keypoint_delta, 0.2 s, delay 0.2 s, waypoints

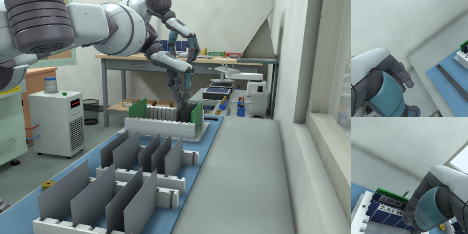R 26 230 1031, 13 99 -10, 86 -16 -48, 0, tips 22 49 153, 25 65 155, 8 56 79. L 30 125 1342, -1 100 0, -94 -1 34, 41, tips 22 -27 153, 30 -89 155, 6 -88 155. Base. Camera 351, 0 27 96, 100 -2 0

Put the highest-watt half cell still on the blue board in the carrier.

R499509496501500505501500505t500499500i501500500m500500500 L500501500496499503504499498t500501500i500499500m500499500 B500500500
